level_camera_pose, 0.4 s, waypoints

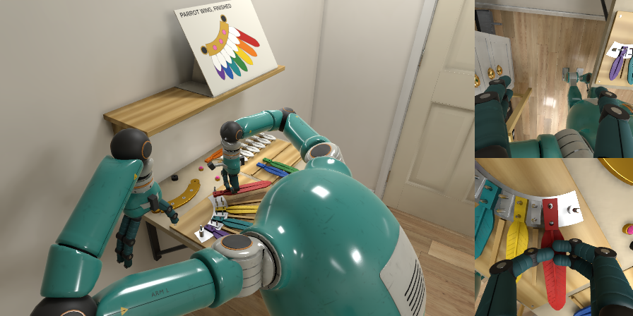R -32 726 944, -2 100 -1, -33 1 94, 0, tips 0 -9 130, 12 6 131, -12 6 131. L -203 539 530, 0 100 0, 58 0 82, 126, tips 0 75 145, 12 -74 147, -12 -74 147. Base. Camera 774, -1 53 85, 100 2 0
R492682486498600499467501594000t500500500i500500500m500500500 L449635383500600500558500582126t500500500i500500500m500500500 B500500500

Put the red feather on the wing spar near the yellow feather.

R492684486498600499467501594000t500507495i500495497m500495497
